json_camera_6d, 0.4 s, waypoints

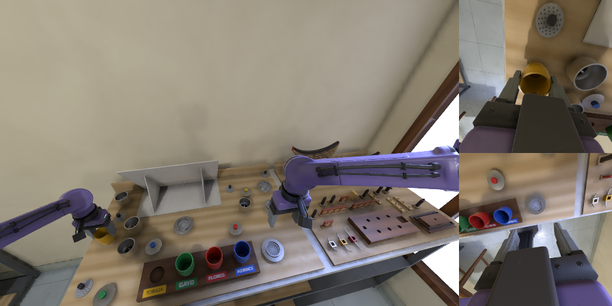R 175 215 513, 0 81 58, 98 -10 15, 74. L -518 330 655, 0 81 58, 98 -11 15, 58. Base. Camera 715, 0 -81 -58
{"right": {"position": [0.175, 0.215, 0.513], "rotation": [-0.177, -0.574, 0.799, 0.984, -0.100, 0.146], "gripper": 0.074}, "left": {"position": [-0.518, 0.330, 0.655], "rotation": [-0.187, -0.574, 0.797, 0.982, -0.105, 0.154], "gripper": 0.058}, "base": [0.000, 0.000, 0.000]}

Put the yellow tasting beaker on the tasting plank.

{"right": {"position": [0.175, 0.215, 0.513], "rotation": [-0.177, -0.574, 0.800, 0.984, -0.100, 0.146], "gripper": 0.074}, "left": {"position": [-0.507, 0.295, 0.621], "rotation": [-0.191, -0.574, 0.796, 0.982, -0.107, 0.158], "gripper": 0.046}, "base": [0.000, 0.000, 0.000]}
